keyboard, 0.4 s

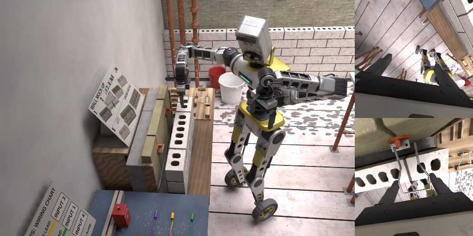R -56 1150 1467, 0 100 0, 12 0 99, 80. L 287 911 994, 0 100 0, -46 0 89, 110. Base. Camera 1470, -5 66 75, 100 8 0

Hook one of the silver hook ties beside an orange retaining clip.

R> a8 s82 x8
